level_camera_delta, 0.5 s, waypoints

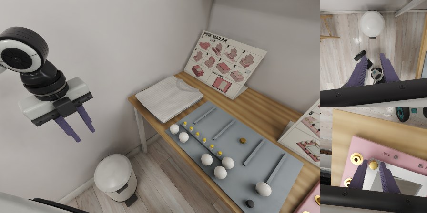R 599 540 -168, 0 100 0, -66 -1 75, 34. L -236 363 233, 0 100 0, 69 0 72, 36. Base. Camera 587, 0 73 69, 100 0 0

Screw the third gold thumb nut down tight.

R500501500500501500466 L500501500500501500500 B500500500
